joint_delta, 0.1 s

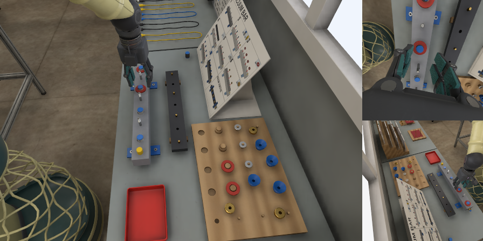R joints 147 8 21 111 -27 -42 -19, 679 -101 117, 1 -1 -100, 79 -61 1, 51. Torso joints 530. Camera 485 -692 668, 31 52 -80, 84 -54 -3

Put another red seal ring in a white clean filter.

R506532471496488490476500
